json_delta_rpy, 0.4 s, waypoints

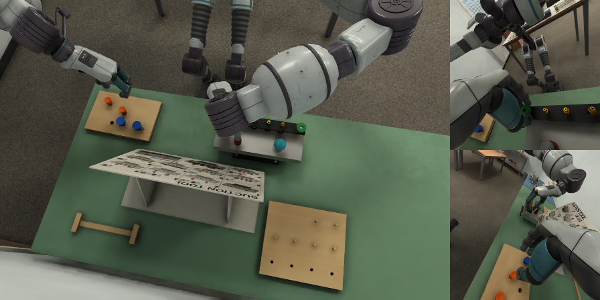R 610 -183 956, 0 0 -100, 17 99 0, 40, tips 22 28 153, 34 89 154, 9 88 155. L 624 157 925, -1 -1 -100, 89 46 -1, 19, tips 21 -35 153, 33 -73 155, 9 -77 154. Base. Camera 1054 271 1772, -35 -10 -93, -19 98 -3

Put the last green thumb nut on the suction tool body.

{"right": {"position": {"x": 0.2, "y": -0.2, "z": -0.1}, "rotation": {"roll": 0.1, "pitch": 0.0, "yaw": 0.0}, "thumb": {"thumb_x": 0.1, "thumb_y": 0.0, "thumb_z": 0.0}, "index": {"index_x": -0.8, "index_y": 0.3, "index_z": 0.0}, "middle": {"middle_x": 0.0, "middle_y": -0.1, "middle_z": 0.0}}, "left": {"position": {"x": 1.3, "y": 0.7, "z": -0.4}, "rotation": {"roll": 0.6, "pitch": 0.1, "yaw": -22.8}, "grip": 0.03, "thumb": {"thumb_x": -0.1, "thumb_y": -13.4, "thumb_z": -3.3}, "index": {"index_x": -1.6, "index_y": 9.0, "index_z": -3.0}, "middle": {"middle_x": -0.3, "middle_y": 7.3, "middle_z": -2.8}}}
